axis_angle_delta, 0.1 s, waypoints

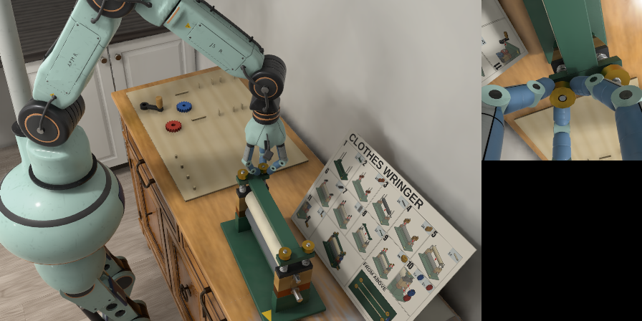R 410 -273 215, 0 0 -100, -58 81 0, 19, tips 0 -17 145, 16 9 146, -15 9 145. Base. Camera -50 -1070 1061, 33 67 -67, 90 -44 1

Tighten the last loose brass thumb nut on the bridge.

position: 0.0 0.0 0.0; rotation: -0.14 -0.34 -0.93 0.1; gripper: 0.4; thumb: 0.0 1.8 -1.0; index: -2.4 -1.4 -1.6; middle: 2.3 -1.3 -1.5
base: 0.0 0.0 0.0
